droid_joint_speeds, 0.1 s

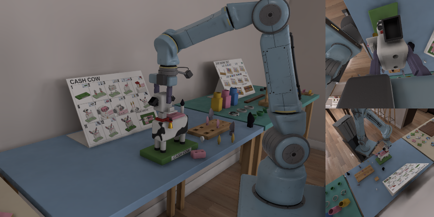R joints -18 8 -23 106 -19 79 -93, 461 -18 229, 0 -1 -100, 90 -43 0, 47. Torso joints 404. Base. Camera 191 893 461, 29 -92 -27, -95 -31 2

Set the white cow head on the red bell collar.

[0.03, 0.05, 0.00, 0.05, 0.06, -0.11, 0.00, 0.48, 0.000, 0.000, 0.000, 0.00]
